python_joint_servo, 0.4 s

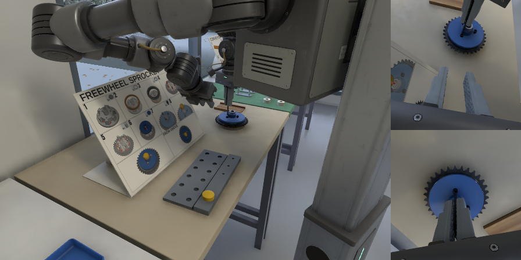R joints 92 15 -115 115 -66 -8 97, 420 -115 982, 0 0 -100, 100 1 0, 5. L joints 79 35 -113 136 -23 -39 -92, 374 38 1030, 24 -66 -71, -94 -34 0, 24. Torso joints 876. Base. Camera -264 600 1358, 70 -56 -45, -63 -78 0
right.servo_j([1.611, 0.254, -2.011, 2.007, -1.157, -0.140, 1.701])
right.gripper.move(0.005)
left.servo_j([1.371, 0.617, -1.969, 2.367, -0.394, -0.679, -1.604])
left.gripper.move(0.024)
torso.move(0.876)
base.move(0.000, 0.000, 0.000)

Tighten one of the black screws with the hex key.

right.servo_j([1.612, 0.252, -2.013, 2.006, -1.154, -0.140, 1.634])
right.gripper.move(0.000)
left.servo_j([1.371, 0.618, -1.969, 2.367, -0.393, -0.679, -1.605])
